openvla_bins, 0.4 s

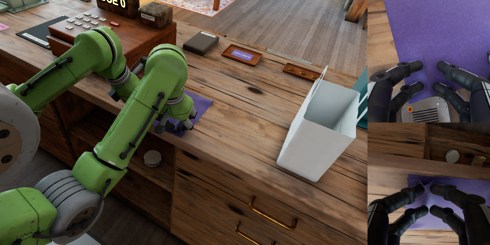R -18 -2 694, 6 41 91, -93 -30 20, 7, tips 18 -13 144, 18 10 143, -18 8 142, -18 -8 142. L -125 -49 727, 21 42 88, 74 52 -42, 19, tips 18 19 146, 18 -16 146, -18 -15 145, -18 14 145. Camera 1414, 7 -70 -71

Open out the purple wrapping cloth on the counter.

125 127 130 128 128 128 0 128 131 128 128 125 127 128 126 127 128 130 127 131 129 127 128 128 128 13 128 124 128 128 132 128 128 132 129 128 124 128
